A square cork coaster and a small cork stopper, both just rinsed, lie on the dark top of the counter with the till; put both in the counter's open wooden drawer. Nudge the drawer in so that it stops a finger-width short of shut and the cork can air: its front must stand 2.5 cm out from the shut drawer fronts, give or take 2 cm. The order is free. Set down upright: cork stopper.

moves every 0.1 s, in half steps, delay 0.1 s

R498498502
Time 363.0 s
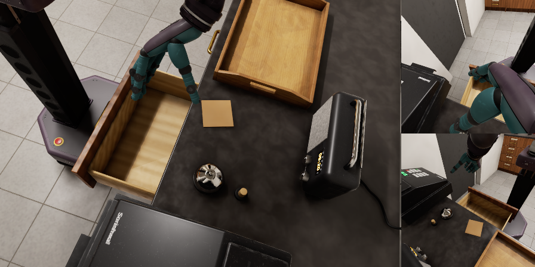C565 R497612313507572431406529521096t515488623i521606624m504606625r487607622l472604602e450527375

Rm500498500
Ri498500500m500481499r500489501l500498501
Ri496500500m500456485r500458494l502476507
R498500500i495500500m502444462r502436467l506446496
Ri496500500m502457456r503447447l507438468
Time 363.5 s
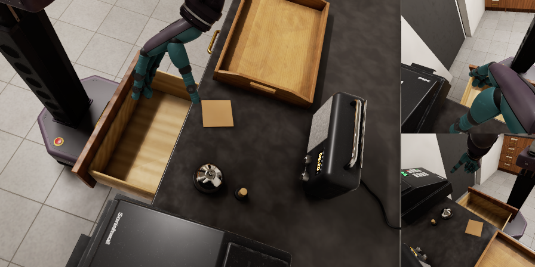C565 R497612313507573431406529521077t515488623i517605624m505554601r488552605l476565607e450527375

Rm502480467r502475452l504460454
Rl502486464
Rm500498493
Rm500500495r500500498l501500497
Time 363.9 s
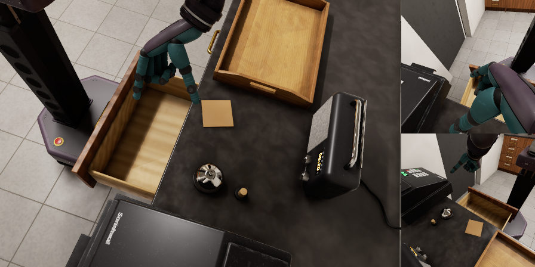C565 R497612313507573431406529521071t515488623i515605624m506543578r490540567l478538564e450527375

Rl501500498
R499502504499502496500r500500499l501500498
R501508506498506491500
R502514509497510485500l500500498
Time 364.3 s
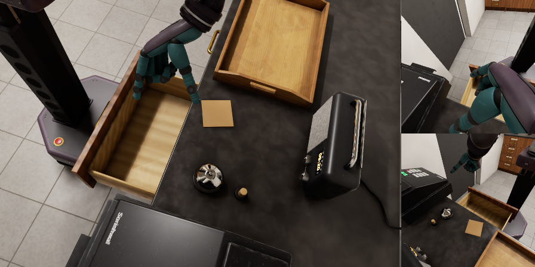C565 R498613313508572431407531522072t515488623i515605624m506543574r490540566l479538562e450527375

R505522513496516479500
R509528518498522471500
R509536524497530465500l500501499
R512542529496538458500e499498504
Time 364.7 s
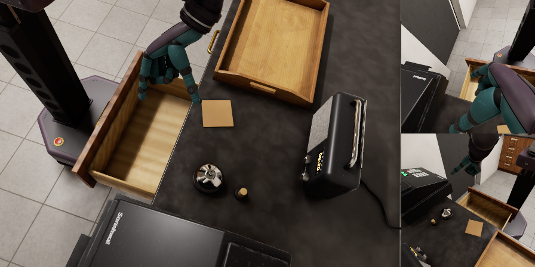C565 R499616315510570429414542530072t515488623i515605624m506543574r490540566l479538560e450526375

R514548533497546453500e501496506
R516552540496554448500
R517554546499562443500
R520556553500572439500
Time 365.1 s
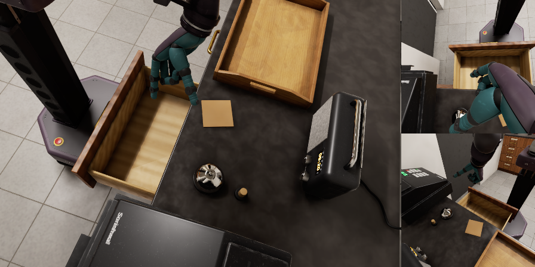C565 R501624321508566425438562548072t515488623i515605624m506543574r490540566l478539560e450526376

R521556557505580438500
R524556560507590436500
R526556564511598435500
R530552565514608433500
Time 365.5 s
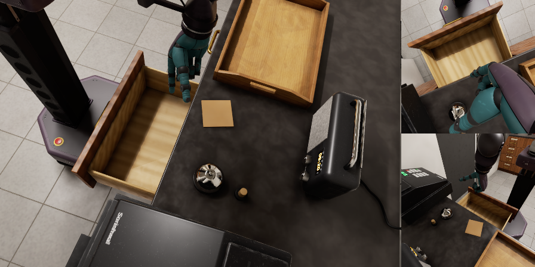C565 R505633330496567426488573567072t515488623i515605624m506543574r490540566l478539560e449525377

R533548568517614434500
R535542566521622435500
R540536563527626436500
R542528555531630437500
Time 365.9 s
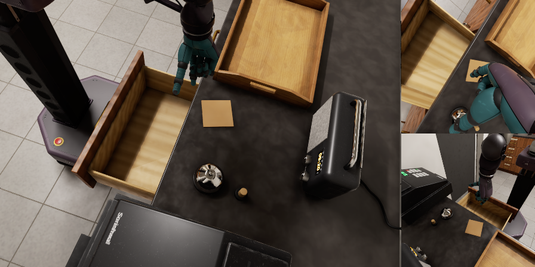C565 R509641341479578442553560560072t515488623i515605624m506543574r490540566l478539560e448524378

R544520546535632438500
R544514535537634440500e493494505
R542506525539632441500e491494502
R540498514541630441500e491494502
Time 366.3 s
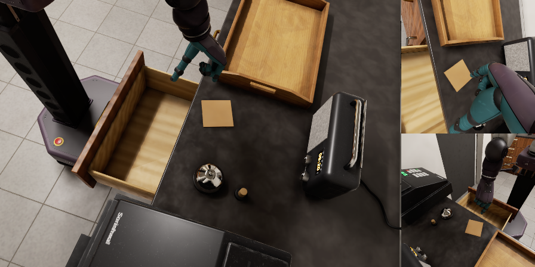C565 R517644349478595479597524507072t515488623i515605624m506543574r490540566l478539560e448523379

R535492501540628443500e493494503
R529486490540624443500
R523482478540618445500
R514478470538612444500
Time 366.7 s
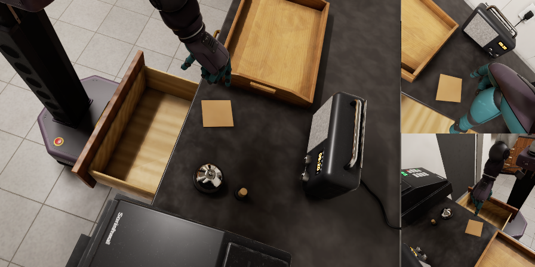C565 R522643349500600505589503454072t515488623i515605624m506543574r490540566l478539560e447522380

R506476462535604448500
R497476456530596451500e497496505
R491476455528588455500e500496508
R484478456523578458500e502498509
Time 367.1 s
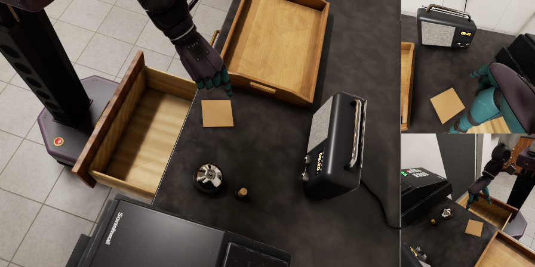C565 R524639343531594515552496415072t515488623i515605624m506543574r490540566l478539560e446521380

R482478460521570459500e501498506
R479480463515560464500
R480482467512550470500
R481486474509540475500
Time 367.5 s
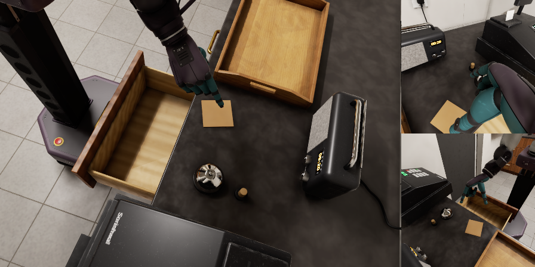C565 R523636337553584509520498402072t515488623i515605624m506543574r490540566l478539560e445521381

R484490478508530483500
R489492485504520489500
hold
hold
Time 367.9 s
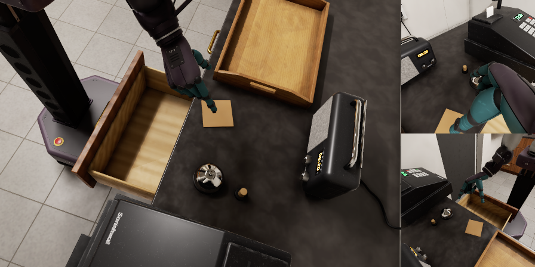C565 R521635334561579504506500400072t515488623i515605624m506543574r490540566l478539560e445521381

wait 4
R496498501
hold
hold
hold
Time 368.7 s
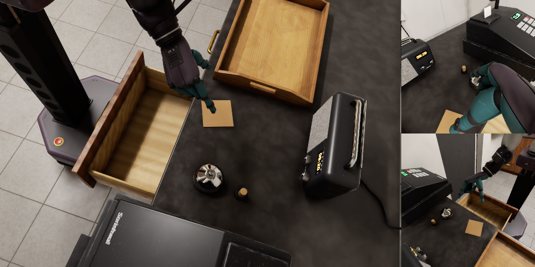C565 R521634334561579503506500400072t515488623i515605624m506543574r490540566l478539560e445520381

hold
R504528509
R513558515
R521594525e565564462
R529616530e578582457
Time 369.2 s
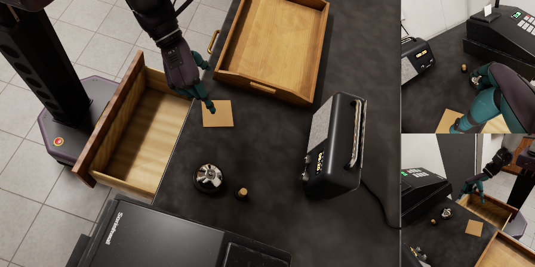C565 R522639335561579503506500400072t515488623i515605624m506543574r490540566l478539560e449525378

R532630535500500498500e586598456
R532632535
R528624532
R525610530
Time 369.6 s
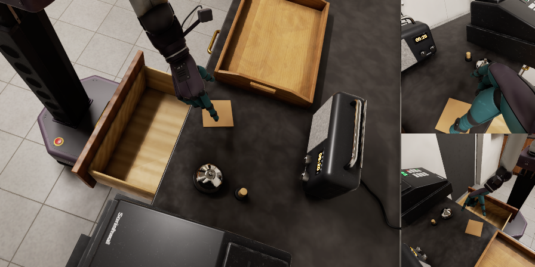C565 R527658340561579504506500400072t515488623i515605624m506543574r490540566l478539560e462540372

R520588524
R514568519
R508542512
R503522507
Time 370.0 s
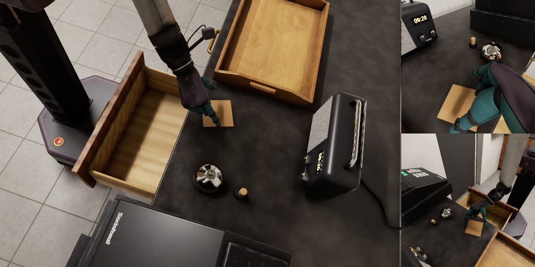C565 R531672344561579504506500400072t515488623i515605624m506543574r490540566l478539560e469550370

hold
hold
hold
hold
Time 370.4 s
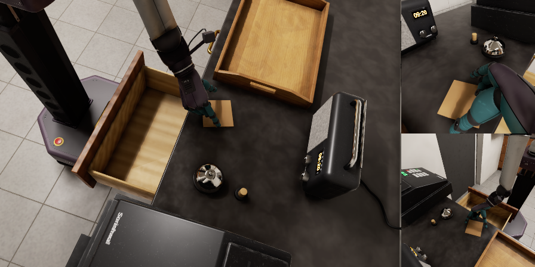C565 R531674344561579504506500400072t515488623i515605624m506543574r490540566l478539560e470551370

R498502500
R498506500
R498510500
R498512500
R498514502
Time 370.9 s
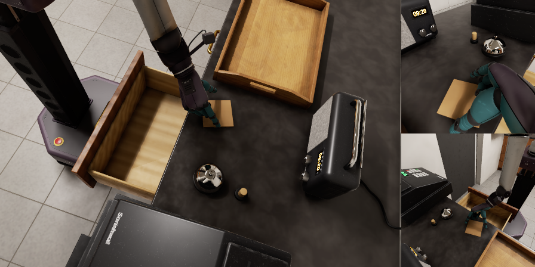C565 R531676344561579504506500400072t515488623i515605624m506543574r490540566l478539560e470553369

R498514502
R498516502
R498516500
R498514500
